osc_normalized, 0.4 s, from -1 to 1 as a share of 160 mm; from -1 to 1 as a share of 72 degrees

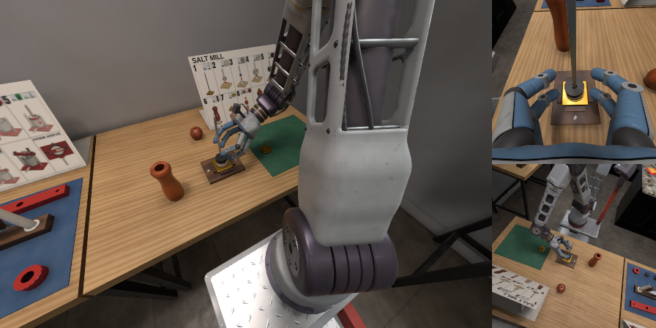R 694 26 93, 0 82 -57, 100 0 0, 51, tips 18 -34 146, 18 33 146, -18 34 147, -18 -34 146. Camera 299 153 483, 57 -31 -76, -48 -88 0

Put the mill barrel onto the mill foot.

[-0.029, -0.197, 0.199, -0.039, -0.001, 0.002, 0.17, 0.000, 0.000, 0.000, 0.000, 0.000, 0.000, 0.000, 0.008, 0.000, 0.000, 0.000, 0.000]
